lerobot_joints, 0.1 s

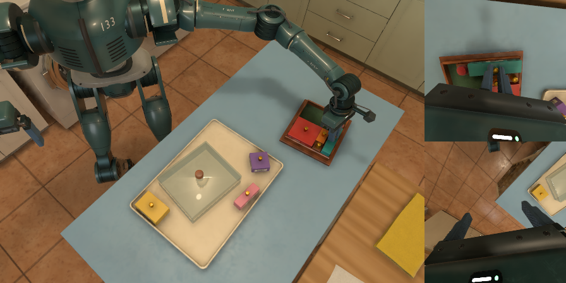R joints 106 42 -73 99 -72 115 -117, 420 -190 1129, 0 0 -100, 0 100 0, 110. L joints 74 76 -81 53 -89 70 2, 444 681 861, 19 9 -98, 44 -90 0, 11. Torso joints 353. Base. Camera 876 150 1737, -50 14 -86, 25 97 1
{"right_j1.pos": 106.4, "right_j2.pos": 41.7, "right_j3.pos": -72.5, "right_j4.pos": 99.0, "right_j5.pos": -71.9, "right_j6.pos": 115.4, "right_j7.pos": -116.6, "right_grip.pos": 100, "left_j1.pos": 73.7, "left_j2.pos": 76.2, "left_j3.pos": -80.9, "left_j4.pos": 52.9, "left_j5.pos": -89.4, "left_j6.pos": 70.5, "left_j7.pos": 2.3, "left_grip.pos": 10, "t1.pos": 353.0, "forward.pos": 0.0, "left.pos": 0.0, "turn_left.pos": 0.0}

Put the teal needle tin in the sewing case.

{"right_j1.pos": 106.4, "right_j2.pos": 41.7, "right_j3.pos": -72.5, "right_j4.pos": 99.0, "right_j5.pos": -71.9, "right_j6.pos": 115.4, "right_j7.pos": -116.6, "right_grip.pos": 100, "left_j1.pos": 72.9, "left_j2.pos": 76.0, "left_j3.pos": -81.0, "left_j4.pos": 52.7, "left_j5.pos": -89.0, "left_j6.pos": 69.6, "left_j7.pos": 2.2, "left_grip.pos": 0, "t1.pos": 353.1, "forward.pos": -0.1, "left.pos": -0.3, "turn_left.pos": 0.0}
